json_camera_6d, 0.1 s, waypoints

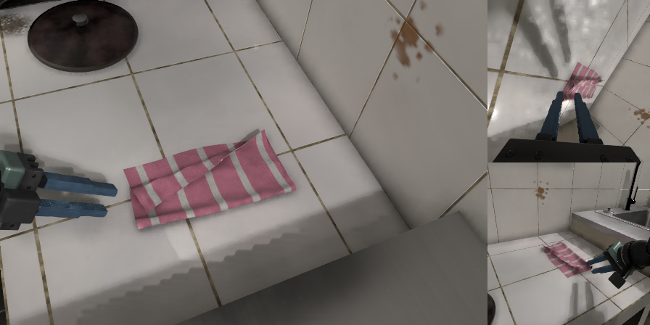R -190 50 566, 63 15 76, 49 -84 -23, 22. Camera 559, 9 -56 -83
{"arm": {"position": [-0.190, 0.050, 0.566], "rotation": [-0.605, -0.515, 0.607, 0.485, -0.843, -0.232], "gripper": 0.022}}

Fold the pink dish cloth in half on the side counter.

{"arm": {"position": [-0.183, 0.050, 0.570], "rotation": [-0.553, -0.632, 0.543, 0.569, -0.763, -0.308], "gripper": 0.022}}
